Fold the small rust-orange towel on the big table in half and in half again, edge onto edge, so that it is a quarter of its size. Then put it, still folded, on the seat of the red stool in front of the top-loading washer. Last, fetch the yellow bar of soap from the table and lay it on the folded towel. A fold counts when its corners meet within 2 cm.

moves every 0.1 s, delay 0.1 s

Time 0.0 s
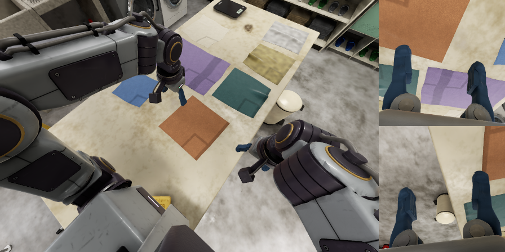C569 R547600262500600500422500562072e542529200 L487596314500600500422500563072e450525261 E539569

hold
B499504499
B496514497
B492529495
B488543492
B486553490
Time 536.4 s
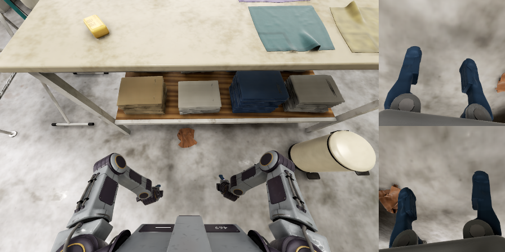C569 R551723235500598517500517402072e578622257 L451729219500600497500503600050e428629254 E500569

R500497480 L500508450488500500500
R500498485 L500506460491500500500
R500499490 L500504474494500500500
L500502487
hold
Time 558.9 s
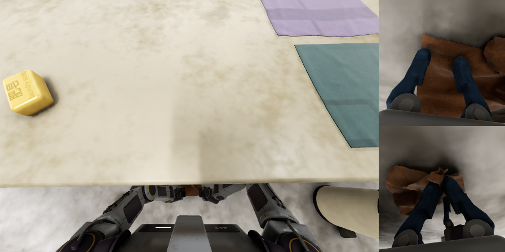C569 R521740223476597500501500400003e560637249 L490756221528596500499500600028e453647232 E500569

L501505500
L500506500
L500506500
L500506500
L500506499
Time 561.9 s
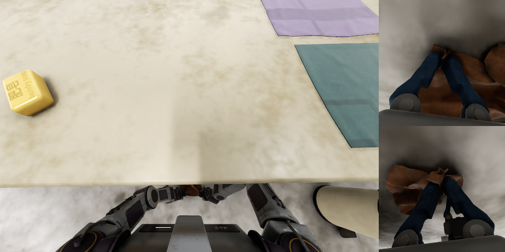C569 R521740223476597500501500400003e561637249 L490760221528596500499500600002e455649226 E500569

hold
hold
hold
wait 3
R500499499 L499495500500500501500
R500499498 L497487500500500502500
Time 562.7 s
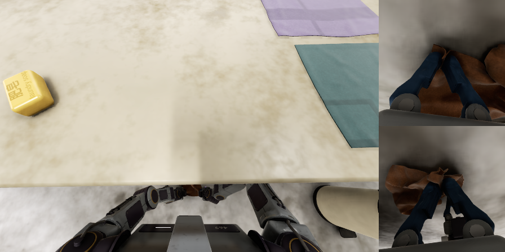C569 R521740223476597500501500400003e560637249 L490759221527596500499500600002e455649227 E500569

R499499497 L494477500500499503500
R498498496 L491470500500500503500
R497497495 L488467498
R497497494 L487466496500500502500
R497497494 L487469495
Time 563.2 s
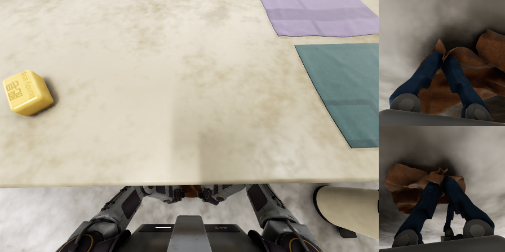C569 R520739221476597500501500400003e560637248 L487748220524597501499500600002e450642242 E500569

R498497494 L487472495e483485522
R498497495 L489477496
R498497496 L490481497
L494488498
hold
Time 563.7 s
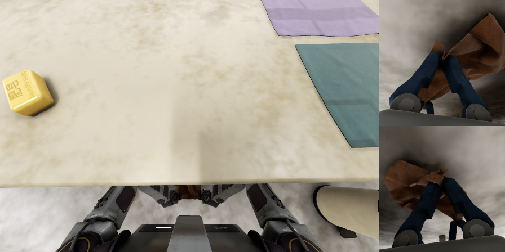C569 R519738219476597500501500400003e560637249 L482739219524597501498500600002e445637249 E500569

L499498499
hold
hold
hold
L500500500
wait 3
B496500500
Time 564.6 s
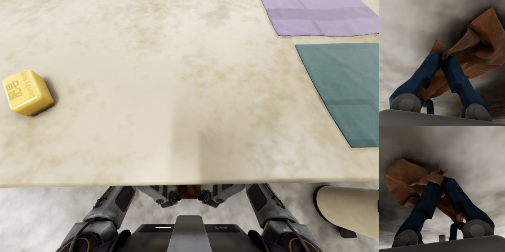C569 R519738219476597500501500400003e560637249 L482738219524597501498500600002e444637249 E500569

B487500500
B475500500
B463499500
B453499500
B445499500
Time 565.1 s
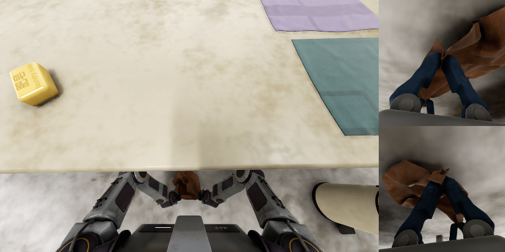C569 R519738220476597500501500400003e560637245 L482738219524597501498500600002e444637246 E500569

B439499500
B434499500
B431499501
B430499501
B432498500
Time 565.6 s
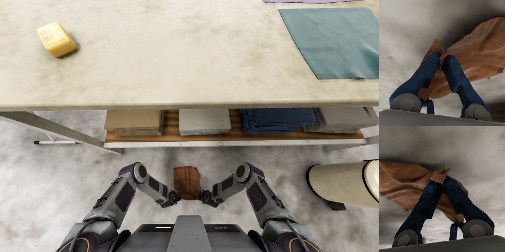C569 R519738219476597500501500400003e560637249 L482738219524597500498500600002e444637249 E500569

B435499500
B441499500
B448499500
B457499500
B467499500
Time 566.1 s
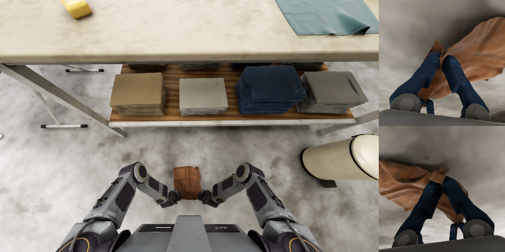C569 R519738219476597500501500400003e560637247 L482738218524597500498500600002e444637248 E500569

B478500500
B490500500
hold
hold
hold
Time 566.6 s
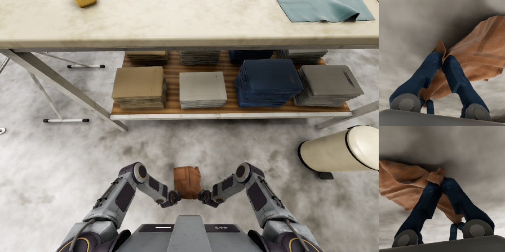C569 R519738219476597500501500400003e560637248 L482738219524597501498500600002e444637249 E500569

hold
hold
hold
hold
hold
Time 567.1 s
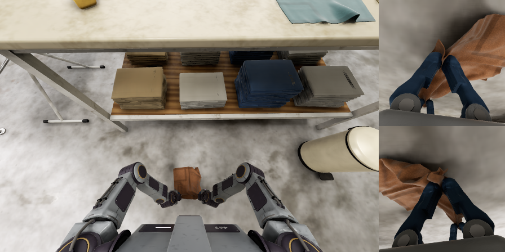C569 R519738219476597500501500400003e560637249 L482738218524597500498500600002e444637250 E500569

hold
hold
hold
hold
hold
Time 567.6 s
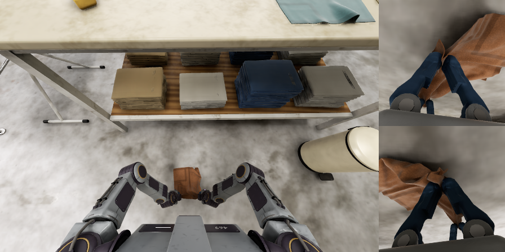C569 R519738219476597500501500400003e560637249 L482738218524597500498500600002e444637249 E500569

hold
R500498500 L500498500
R500494500e500494500 L500494500e500494500
R500490500e500489500 L500490500e500489500
R500485500e500484499 L500485500e500484499
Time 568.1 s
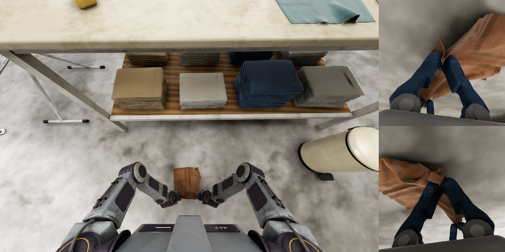C569 R519737219476597500501500400003e560636249 L482738219524597500498500600002e444636250 E500569

R500482500e500481499 L500481500e500481499
R500477500e500477500 L500477500e500477500
R500473500e500474501 L500473500e500474501
R500469500e501471503 L500470500e500471502
R500467500e501470503 L500467500e499470503
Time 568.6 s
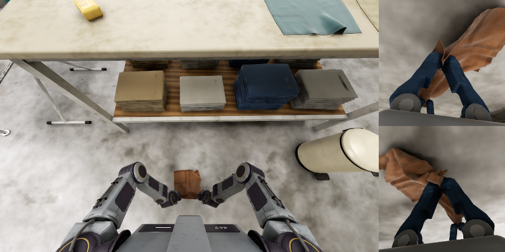C569 R519737219476597500501500400003e560635249 L482738218524597501498500600002e444635250 E500569

R500469500e501470502 L500469501e499470502
R500470500e500471501 L500470501e499471501
R500472500e500472500 L500472500e500472500
R500472500e500472500 L500472500e500472500
R500473500e500472500 L500472500e501472500
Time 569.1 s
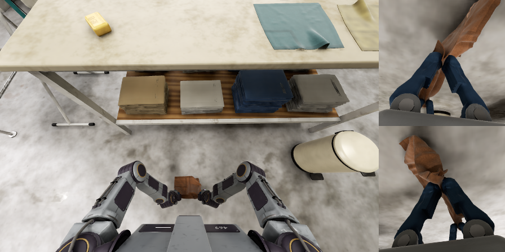C569 R519736219476597500501500400003e560635250 L482736219524597501498500600002e444635250 E500569

R500472501e500472500 L500472500e500472500
R500472501e500472500 L500472500e500472500
R500472500e500472500 L500473500e500473499
R500472500e500472500 L500472500e500472500
R500473500e500473500 L500473500e500473500
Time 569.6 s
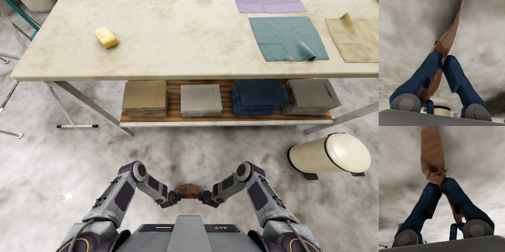C569 R519736219476597500501500400003e560635250 L482736219524597501498500600002e444635250 E500569

R500473500e500473500 L500473500e500473500
R500474500e500473500 L500474500e500474499
R500472500e500472500 L500472500e500473500
R500472500e500472500 L500472500e500472500
R500473500e500472500 L500472500e501472500
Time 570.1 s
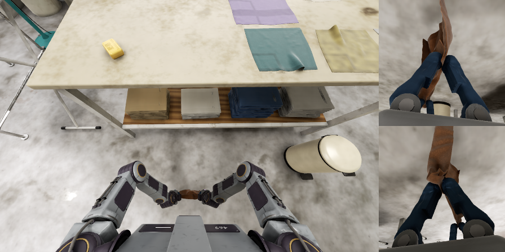C569 R519736219476597500501500400003e560635250 L482736219524597501498500600002e444634250 E500569

R500472500e500472500 L500472500e500472500
R500472500e500472500 L500472500e500472500
R500472500e500472500 L500473500e500473499
R500472500e500472500 L500472500e500472500
R500473500e500473500 L500473500e500473500
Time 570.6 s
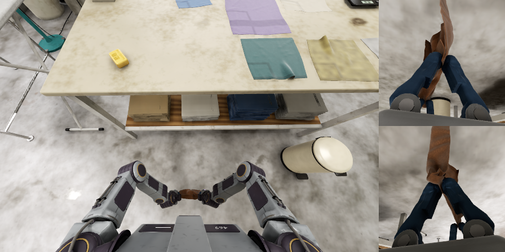C569 R519736219476597500501500400003e560635250 L482736219524597501498500600002e444635250 E500569

R500474500e500473500 L500473500e500473500
R500473500e500473500 L500473500e500473500
R500473500e500473499 L500474500e500473499
R500471500e500471500 L500471500e500472500
R500471500e500471500 L500471500e500471500
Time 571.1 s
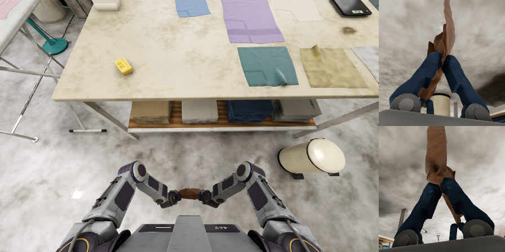C569 R519736219476597500501500400003e560635250 L482737219524597500498500600002e444635250 E500569

R500472500e500471500 L500471500e500471500
R500472500e500472500 L500472500e500472500
R500473500e500473500 L500473500e501473500
R500473500e500473500 L500473500e500473500
R500473500e500473500 L500473500e500473500
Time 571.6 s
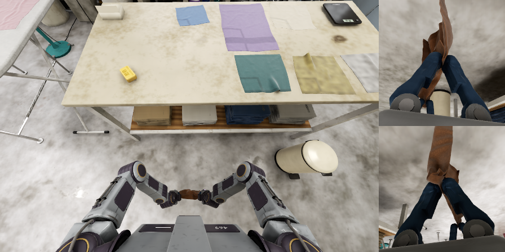C569 R519736219476597500501500400003e560635250 L482736219524597501498500600002e444635250 E500569

R500473500e500473500 L500473500e500473500
R500473500e500473500 L500474500e500473500
R500473500e500473500 L500473500e500473500
R500474501e500473500 L500474500e500473499
R500476500e499474498 L500476500e501474498
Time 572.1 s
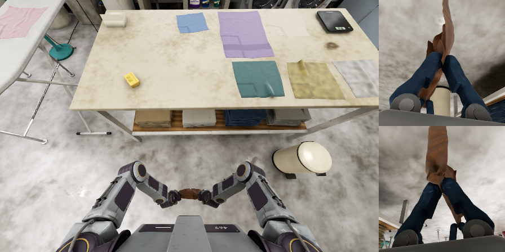C569 R519736219476597500501500400003e560635250 L482737219524597500498500600002e444635250 E500569

R500480500e498477496 L500480500e501477496
R500483499e499481497 L500484500e501481497
R500488499e500487498 L500488500e500487498
R500492500e500492500 L500492500e500492500
hold
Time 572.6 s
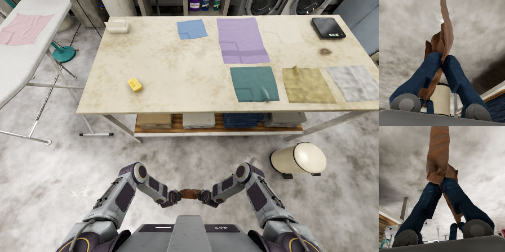C569 R519738219476597500501500400003e560637248 L482738219524597500498500600002e444637249 E500569

hold
hold
hold
hold
hold
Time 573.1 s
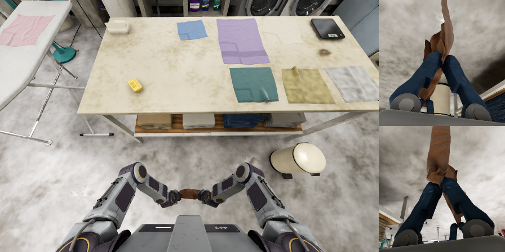C569 R519738219476597500501500400003e560637249 L482738219524597501498500600002e444637249 E500569

hold
hold
hold
hold
hold
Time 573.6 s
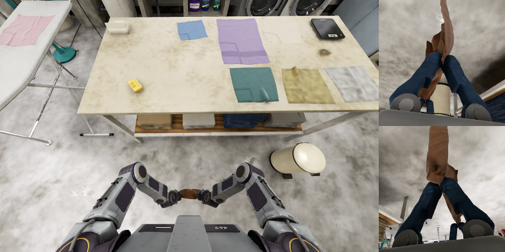C569 R519738219476597500501500400003e560637249 L482738219524597500498500600002e444637249 E500569

hold
hold
hold
hold
hold
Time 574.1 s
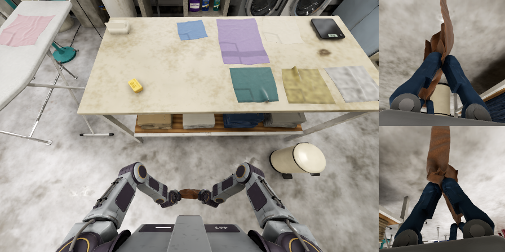C569 R519738219476597500501500400003e560637249 L482738219524597501498500600002e444637249 E500569

hold
hold
hold
hold
hold
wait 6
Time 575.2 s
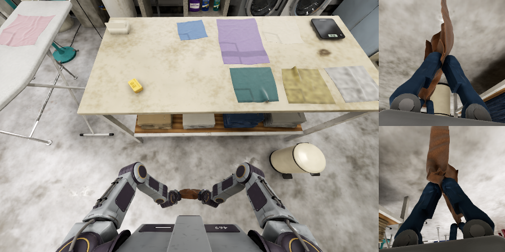C569 R519738219476597500501500400003e560637249 L482738219524597500498500600002e444637249 E500569

hold
hold
hold
hold
hold
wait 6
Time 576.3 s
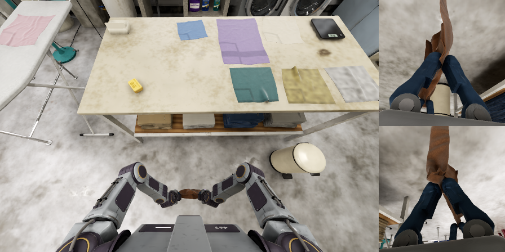C569 R519738219476597500501500400003e560637249 L482738219524597501498500600002e444637249 E500569

R501495506501500500500 L501494506501500500500
R501489513502500500500 L501488513502500500500
R501481523503500500500 L501480523503500500500
R500475531504501500500 L501475532504501500500
R500470536505501500500 L501470537505501500500
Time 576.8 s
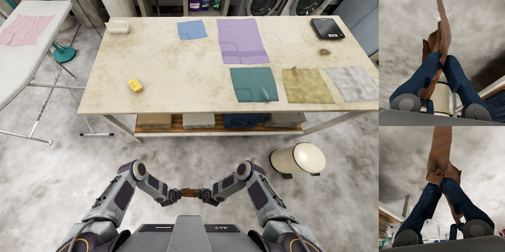C569 R519734224476597502501502400003e561632253 L482734223524597503498498600002e443632254 E500569

R500468538505501500500e512472522 L501468539505501500500e491470523
R501467540506500500500e513470520 L501466541506501500500
R501466541506500500500 L501466541505501500500
R501466541506500500500 L501465542506501499500
R501466541506501500500 L501466541506501499500
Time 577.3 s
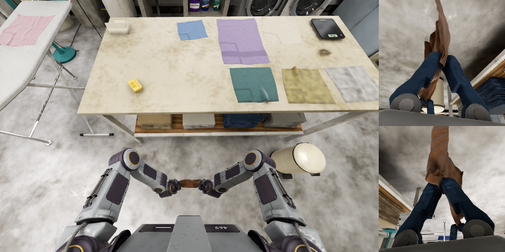C569 R520720239476597510500510400003e566620262 L482721239524597509500490600002e440619263 E500569

R500466541506501500500 L502465542506501500500
R500465540505501500500 L502464541505500500500
R500463538504500500500e511466511 L501462539505500500500e491463511
R500461537504500500500 L501461537504500500500e489463509
R500459534504500500500 L500459534503500500500
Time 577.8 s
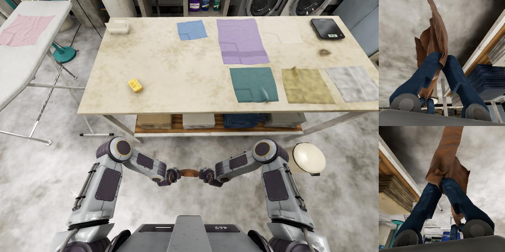C569 R520706255476596517500517401003e570606267 L483706256524596517500483599002e437603269 E500569

R500458533 L501458533503500500500
R500457533503500500500 L501458533503500500500
R500457533503500500500 L500458533503500500500
R500457533503500500500 L500457533503500500500
R500458533 L500457532
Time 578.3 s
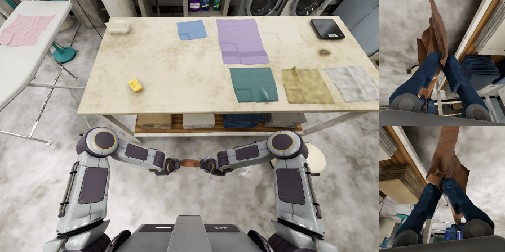C569 R520688269476595521500522402003e573590269 L483689269525595521500479598002e433587270 E500569

R500458532502500500500e507466496 L500457533503500500500e490463495
R500457532503500499500e507467495 L501457532e490465493
R500456530503500500500 L501456530503500500500e492467492
R500454527503500500500 L501454527e493465490
R500452521503500500500 L501452521503500500500e493465488
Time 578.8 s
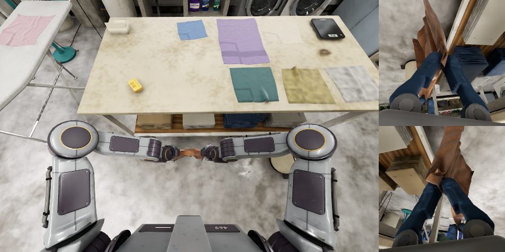C569 R520671282476594524500525403003e576575266 L483671282525594524501475597002e430572267 E500569

R500450515 L500450515503500500500e492465486
R500449511503500500500 L500449511503500501500e492464484
R500448509503500499500 L500448509503500501500
R500448508503500500500 L501448509503500500500
R500448508503500500500 L501448508503500500500
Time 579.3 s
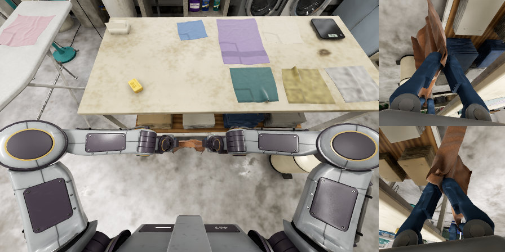C569 R520650288476593528500529404003e579561261 L483650288525593528501471596002e426557261 E500569

R500448508 L500448508
R500449508502500500500 L500449508502500500500
R500453508502500499500 L500453508502500500500
R499458507e503482485 L500458507502500500500
R499465506502500500500 L500465506502500500500
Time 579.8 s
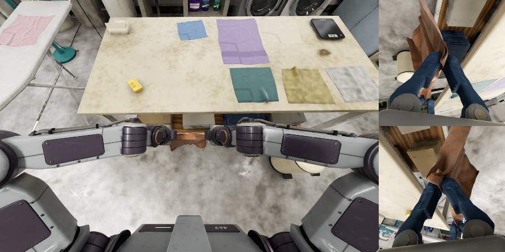C569 R520629291476592532500533405003e581550253 L483629291525592531501468595002e424546252 E500569

R499472505 L501472505
R500482503 L501482503
hold
R500497500
hold
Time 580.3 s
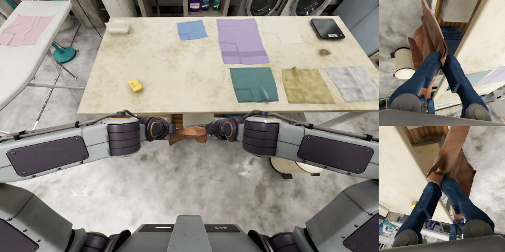C569 R520620292475591533500534406003e582548250 L483620293525591532501466594002e423543248 E500569

hold
hold
L500499500
R500496500e499496500 L500496500e498498502
R500490500e499489500 L500489500e498492502
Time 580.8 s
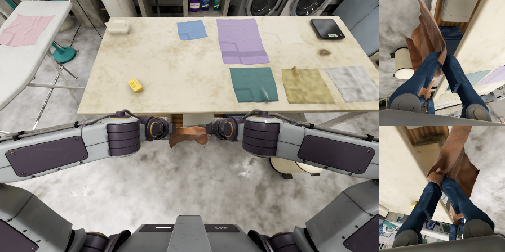C569 R520620292475591533500534406003e582547250 L483620293525591533501466594002e423543248 E500569

R500481500e499481500 L500482500e499483502
R500474501e499475500 L500474500e500476500
R500468500e500471498 L500468500e500471498
R500467500e500470498 L500467500e500470497
R500469500e500471499 L500469500e500471498
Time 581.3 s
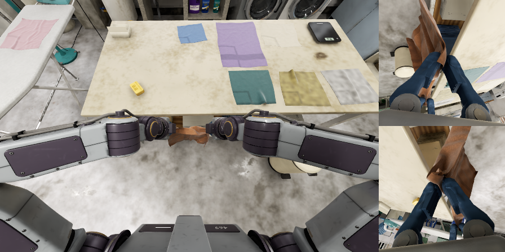C569 R520619292475591533500534406003e582546249 L483619293525591533501466594002e423542248 E500569

R500471500e500472500 L500472500e500472500
R500472500e500472501 L500473500e500472500
R500471500e500471500 L500471500e500471500
R500471500e499471500 L500471500e500471500
R500472500e499471500 L500471500e500472500
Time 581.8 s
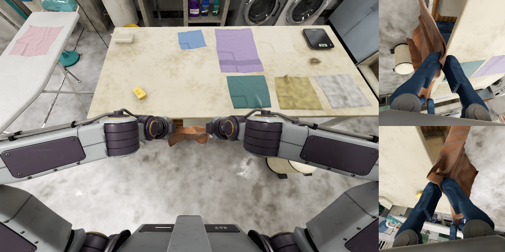C569 R520618292476591533500534406003e582546249 L483618293525591533501466594002e423542248 E500569

R500472500e499472500 L500472500e500472500
R500472500e500472500 L500472500e500472500
R500472500e500472500 L500472500e500472500
R500472500e500473501 L500473500e500472500
R500475500e500473501 L500475500e500473501
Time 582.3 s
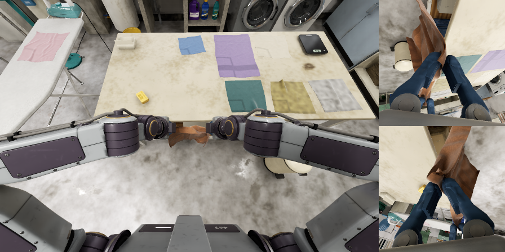C569 R520618292475591533500534406003e582545249 L483618293525591533501466594002e423542248 E500569

R500479500e499475503 L500479500e501475503
R500486500e499482503 L500486500e500482503
Re500490502
hold
hold
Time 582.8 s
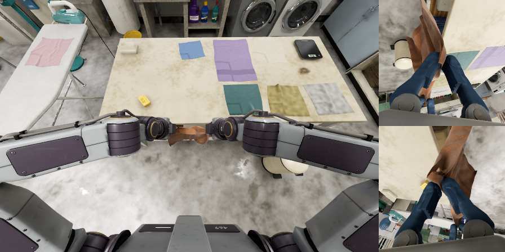C569 R520620292476591533500534406003e582547250 L483620293525591533501466594002e423544249 E500569

hold
hold
hold
hold
hold
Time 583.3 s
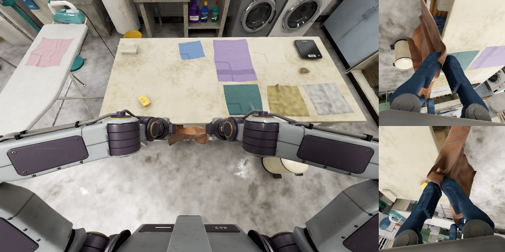C569 R520620292475591533500534406003e582547250 L483620293525591533501466594002e423544249 E500569

hold
hold
hold
hold
R500502500 L500502500
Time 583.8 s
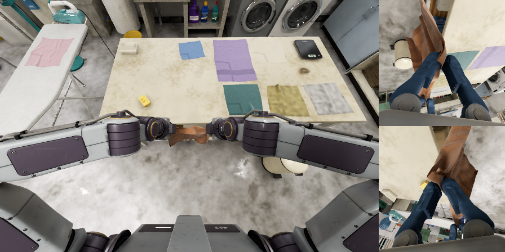C569 R520620292475591533500534406003e582547250 L483620293525591533501466594002e423544249 E500569

R500507500e500508500 L500507500e500508500
R500516500e500517500 L500516500e500517500
R500525500e500525500 L500525500e500525500
R500532500e499529502 L500532500e501529502
R500532500e499529502 L500531500e501529502
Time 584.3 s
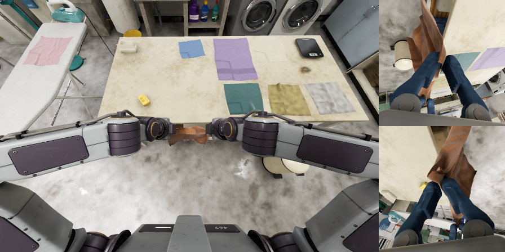C569 R520620292475591533500534406003e582549250 L483620293525591533501466594002e423545249 E500569

R500529500e499528501 L500529500e500528501
R500527500e500527500 L500527500e500527500
R500526500e500527500 L500527500e500527499
R500528500e500528500 L500528500e500527500
R500527500e500528500 L500527500e500527500
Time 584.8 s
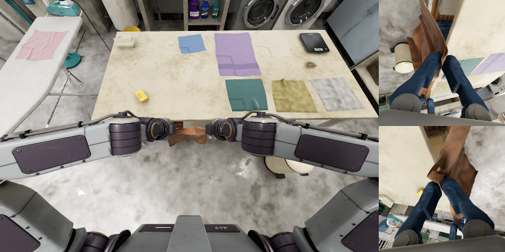C569 R520622292476591533500534406003e582548251 L483622293525591533501466594002e423544250 E500569

R500527500e500527500 L500526500e500527500
R500523500e500525498 L500522500e499525498
R501516500e500520497 L500516500e499520497
Re500512497
R500502500
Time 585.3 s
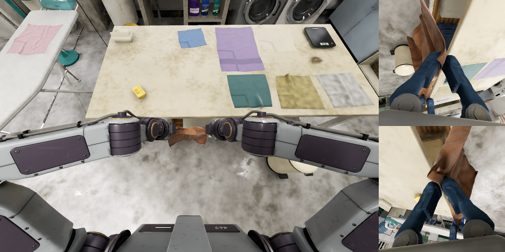C569 R520620292475591533500534406003e582548250 L483620293525591533501466594002e423544249 E500569

hold
hold
hold
hold
R500507503499501499500 L500507503499500500500
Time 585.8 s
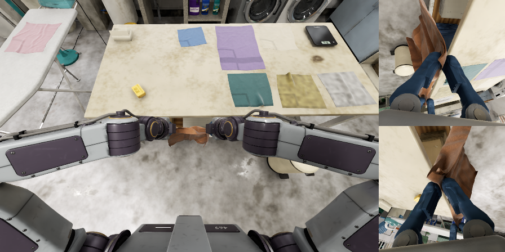C569 R520620292475591533500534406003e582547250 L483620293525591533501466594002e423544249 E500569

R500515506497501499500 L500514506497500500500
R500524510494500500500 L499524510494500500500
R500530513493500500500 L499530513493500500500
R501536515491500500500 L500536516491500500500
R501540517490500500500 L500540517490499500500
